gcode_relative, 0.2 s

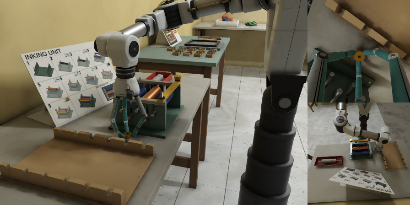R 472 92 28, 0 0 -100, 100 -1 0, 23, tips 0 -16 198, 16 10 199, -16 9 199. Camera 179 836 457, 24 -90 -37, -97 -26 0

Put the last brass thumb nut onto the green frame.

G91 G1 X0.4 Y0.2 Z28.9 A0.0 B0.0 C0.6 S8.0
